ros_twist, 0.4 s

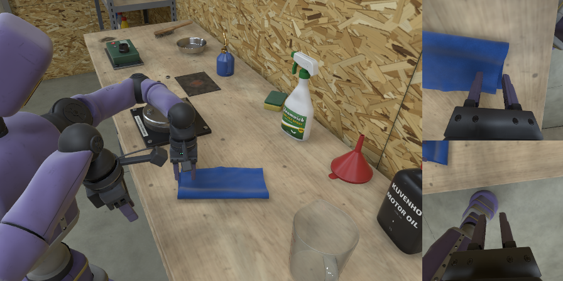R 304 18 174, 19 20 -96, 71 -71 -1, 22. L 293 268 41, 4 -10 -99, -92 -39 0, 32. Camera 608 -323 659, -30 74 -60, 93 37 -1

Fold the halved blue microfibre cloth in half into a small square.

right_twist: {linear: {x: 0.000, y: 0.000, z: 0.000}, angular: {x: 0.00, y: 0.00, z: 0.00}}
right_gripper: {position: 0.022}
left_twist: {linear: {x: 0.004, y: 0.005, z: -0.046}, angular: {x: 0.00, y: 0.00, z: 0.00}}
left_gripper: {position: 0.032}
